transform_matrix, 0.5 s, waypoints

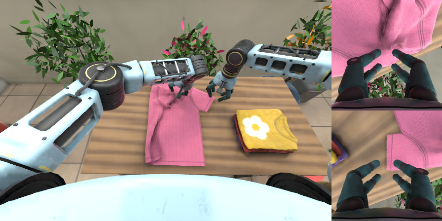R 490 -242 71, 0 0 -100, 53 85 1, 27, tips 18 -22 131, 19 22 131, -19 22 131, -19 -22 131. L 548 -61 42, 33 22 -92, 31 89 32, 22, tips 19 19 131, 19 -19 131, -19 -19 131, -19 19 131. Base. Head 0 60. Camera 121 -2 568, 49 0 -87, 0 -100 0
right matrix: -0.849 0.528 0.004 0.490 0.528 0.849 0.004 -0.242 -0.001 0.005 -1.000 0.071; gripper: 0.027; thumb: 0.018 -0.022 0.131; index: 0.019 0.022 0.131; middle: -0.019 0.022 0.131; ring: -0.019 -0.022 0.131
left matrix: -0.889 0.314 0.332 0.548 0.396 0.892 0.217 -0.061 -0.228 0.324 -0.918 0.042; gripper: 0.022; thumb: 0.019 0.019 0.131; index: 0.019 -0.019 0.131; middle: -0.019 -0.019 0.131; ring: -0.019 0.019 0.131
base: 0.000 0.000 0.000
head: 0.001 1.051

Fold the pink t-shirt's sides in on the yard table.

left matrix: -0.943 0.244 0.226 0.514 0.279 0.950 0.139 -0.069 -0.181 0.194 -0.964 0.090; gripper: 0.021; index: 0.019 -0.020 0.132
head: 0.000 1.050
